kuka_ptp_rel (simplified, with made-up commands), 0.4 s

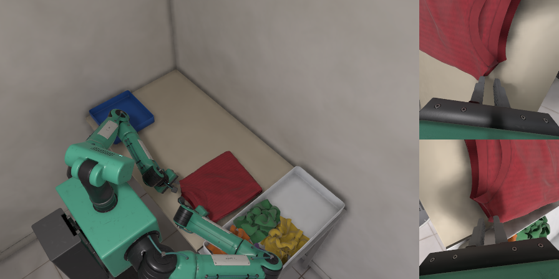R joints 64 33 -102 139 -152 99 16, 388 -96 81, 50 0 -87, 87 -1 50, 18. L joints 60 43 -97 141 25 -95 8, 397 140 81, 49 0 -87, -87 0 -49, 18. Torso joints 689. Base. Camera -27 -627 1543, 39 47 -79, 76 -64 0

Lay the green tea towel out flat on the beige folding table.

R: PTP_REL {A1 3.06, A2 3.08, A3 7.09, A4 -0.21, A5 17.54, A6 -2.71, A7 -4.44}
R: GRIP(23.0)
L: PTP_REL {A1 4.22, A2 3.95, A3 5.48, A4 -0.30, A5 18.61, A6 2.71, A7 -4.60}
L: GRIP(22.4)
SET_torso({t1 3.9})
